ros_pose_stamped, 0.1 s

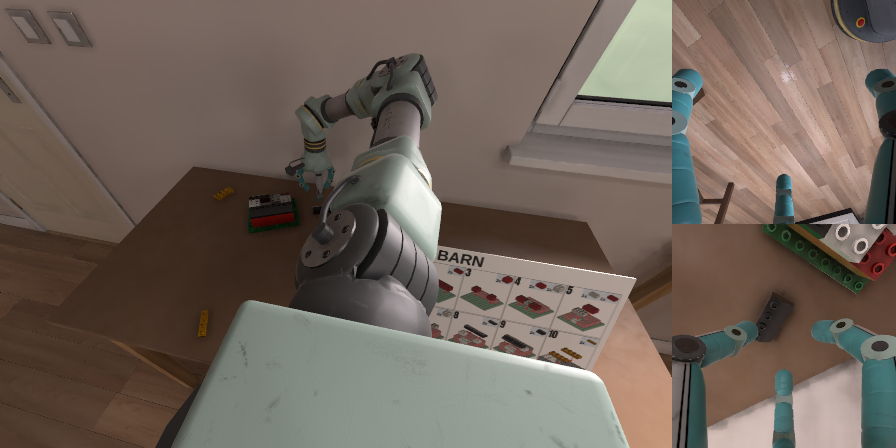R 236 -717 841, 0 0 -100, 41 -91 0, 55, tips 0 -34 147, 31 18 147, -31 18 147. L 51 606 1086, 0 0 -100, 0 -100 0, 142, tips 0 82 147, 71 -41 147, -71 -41 147. Base. Head -78 47. Camera 40 -78 1402, 14 -66 -73, -98 -21 0
right_pose: {position: {x: 0.2360, y: -0.7175, z: 0.8407}, orientation: {x: 0.977, y: 0.211, z: 0.001, w: 0.000}}
right_gripper: {position: 0.0548}
right_thumb: {thumb_x: 0.0000, thumb_y: -0.0345, thumb_z: 0.1469}
right_index: {index_x: 0.0311, index_y: 0.0181, index_z: 0.1465}
right_middle: {middle_x: -0.0310, middle_y: 0.0178, middle_z: 0.1466}
left_pose: {position: {x: 0.0510, y: 0.6063, z: 1.0857}, orientation: {x: 1.000, y: -0.001, z: -0.001, w: 0.000}}
left_gripper: {position: 0.1421}
left_thumb: {thumb_x: 0.0000, thumb_y: 0.0820, thumb_z: 0.1466}
left_index: {index_x: 0.0711, index_y: -0.0410, index_z: 0.1465}
left_middle: {middle_x: -0.0711, middle_y: -0.0410, middle_z: 0.1465}
base: {forward: 0.0000, left: 0.0000, turn_left: 0.000}
head: {pan: -1.357, tilt: 0.824}

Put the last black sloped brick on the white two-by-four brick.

right_pose: {position: {x: 0.2362, y: -0.7180, z: 0.8205}, orientation: {x: 0.977, y: 0.211, z: 0.002, w: 0.002}}
right_gripper: {position: 0.0339}
right_thumb: {thumb_x: 0.0000, thumb_y: -0.0279, thumb_z: 0.1454}
right_index: {index_x: 0.0234, index_y: 0.0138, index_z: 0.1445}
right_middle: {middle_x: -0.0233, middle_y: 0.0135, middle_z: 0.1446}
left_pose: {position: {x: 0.0511, y: 0.6061, z: 1.0859}, orientation: {x: 1.000, y: -0.001, z: -0.001, w: 0.000}}
base: {forward: -0.0001, left: 0.0001, turn_left: 0.000}
